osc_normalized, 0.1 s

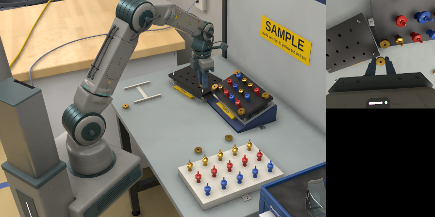R 585 -111 898, -1 0 -100, -55 -83 1, 24. Base. Camera -668 -939 1782, 64 53 -55, 60 -80 -7

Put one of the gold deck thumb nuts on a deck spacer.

[0.033, 0.027, -0.007, 0.005, 0.002, -0.082, 1.00, 0.000, 0.000, 0.000]
